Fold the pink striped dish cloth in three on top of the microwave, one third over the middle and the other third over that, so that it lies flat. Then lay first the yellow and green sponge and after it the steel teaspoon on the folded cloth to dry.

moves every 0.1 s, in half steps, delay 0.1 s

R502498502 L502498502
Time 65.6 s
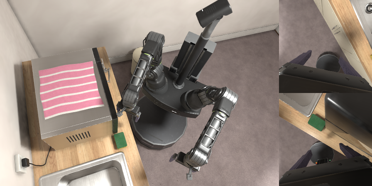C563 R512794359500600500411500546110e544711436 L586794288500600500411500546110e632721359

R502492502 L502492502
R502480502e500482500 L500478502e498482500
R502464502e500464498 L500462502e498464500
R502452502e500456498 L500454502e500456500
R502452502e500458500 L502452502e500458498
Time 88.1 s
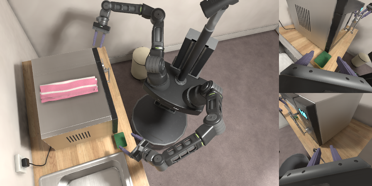C563 R459792482480572434402490519037e556739511 L510802323441560554569501573092e619741330

R540594493500478490500e477510504 L496540501500508498500
R539588489500478490500e474518508 L496536501500508498500
R530572489499482492500e473514505 L497528504500506498500
R524552492499488494500e476500498 L499520504500504500500
R515524495500494498500e487492496
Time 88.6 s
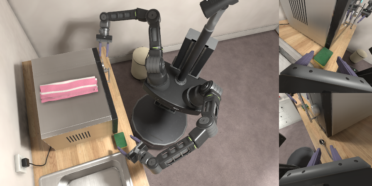C563 R468814480498572430400499501037e549742512 L508811324446561558573500568092e613749329

hold
R502498500500500500500 L502498500
hold
hold
hold
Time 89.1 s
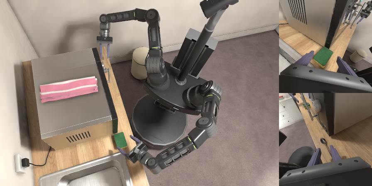C563 R468815480499572430400499500037e549741512 L508812324446561558573500568092e613749329

R500516486 L495516507500500500512
R499536471500500498500 L487534516
R498540467 L484544520
R501534472 L486542520498500500500
R502524478500500500500 L489534516
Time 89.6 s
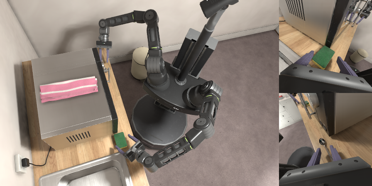C563 R468823473500572430400500500037e546744513 L505820327446561558574500568102e611753329

R502518486 L492524513500500500500
R502514490 L492520511
R502512490 L492518511
R503506494
R502500498
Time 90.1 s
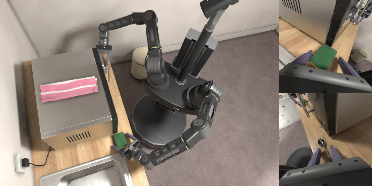C563 R468827470500572430400500500037e545745513 L502826330447561558574500568104e608755329

hold
L502500500
R502498500500500500463 L502500500500500500460
L502498500500500500460
L502498500500500500460
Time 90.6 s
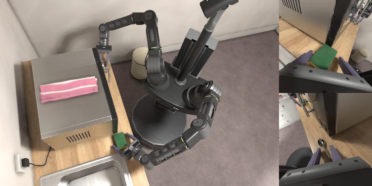C563 R468827470500572430400500500037e545745513 L502826330447562558574500568104e608755329

hold
L502498500500500500460
L502498500500500500460
hold
hold
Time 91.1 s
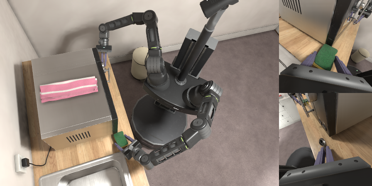C563 R468827470500572430400500500002e545745513 L502826330447562558574500568062e608755329

hold
hold
hold
hold
L504500501500500500496
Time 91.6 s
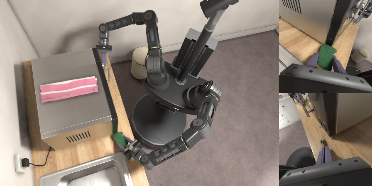C563 R468827470500572430400500500002e545745513 L502826330447562558574500568050e608755329

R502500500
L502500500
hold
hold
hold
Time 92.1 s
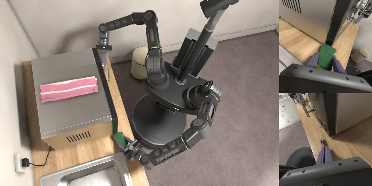C563 R468827470500571430400500500002e545746514 L502826330447562558574500568049e608755329

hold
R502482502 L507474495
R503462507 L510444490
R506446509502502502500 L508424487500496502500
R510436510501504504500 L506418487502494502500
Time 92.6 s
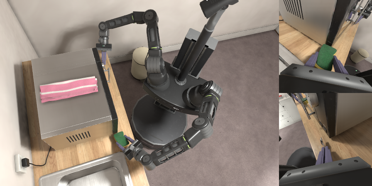C563 R468821471499572431400499501002e548742512 L503816328446561557573500569062e611750330

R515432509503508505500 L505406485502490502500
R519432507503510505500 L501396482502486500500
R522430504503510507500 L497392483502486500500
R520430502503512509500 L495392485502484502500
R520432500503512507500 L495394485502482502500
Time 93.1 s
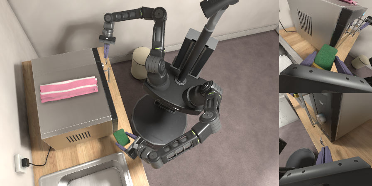C563 R472802473488575435401493511002e562730506 L503788324438560550563500578074e616737334

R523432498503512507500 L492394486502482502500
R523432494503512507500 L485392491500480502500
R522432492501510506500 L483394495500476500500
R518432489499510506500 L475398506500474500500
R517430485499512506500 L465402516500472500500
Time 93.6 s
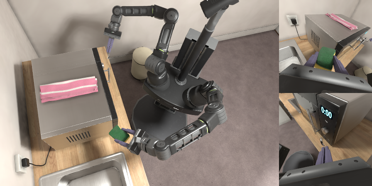C563 R478783471476576439403486522002e577724497 L498759322428560536545500589049e618725342

R515432482499512504500 L456412533498470500500
R514434478497512504500 L449428546498468500500
R511434473497512504500 L444444561500470500500
R506434468498510502500 L443454571500474498500
R500436464496510501500 L442466575500476498500
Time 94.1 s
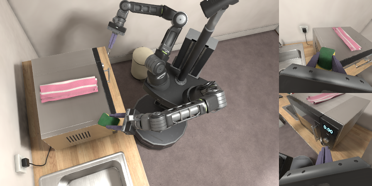C563 R480764464466574442407483533002e586721489 L483740336422561516519500598048e613714357

R496438463496512501500 L443472579500476500500
R493440460496512501500 L447476582502478500500
R490442456496510499500e499480473 L447478584502478498500
R486448453496510499500e494478475 L446482586502480498500
R480450452494512499500e492478478 L448486586502480500500
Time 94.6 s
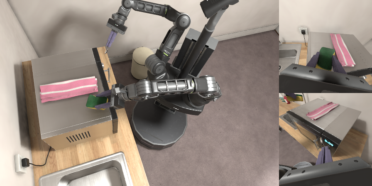C563 R477749453460573445412485544002e587716482 L467734360422562500499498600048e602712374

R478452449494512499500 L450490587500478502500
R477456449494512497500 L450494587500476502500
R476462453494510497500 L452508585500474502500
R475468459496508499500 L455524579498474500500
R481474468496506499500 L469542560496476499500
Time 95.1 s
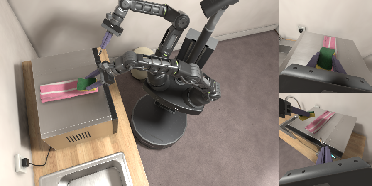C563 R470738440456572446416489554002e582710476 L454736383424562482476498597048e586722395

R488482476498506500500 L484558536496480501500
R497488485 L496556513
L502548502
R502498498 L502536498500500500500
L502526500
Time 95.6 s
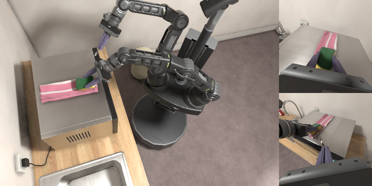C563 R468735437455571447418490556002e580709475 L451750388425561474467500594048e585722401

L502516500
hold
hold
hold
L502502498500500500537
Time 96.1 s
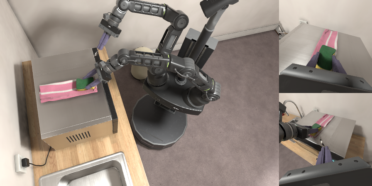C563 R468735437455571447418490556002e580708475 L451751388425561474467500594048e586722402

hold
L502500498
hold
hold
hold
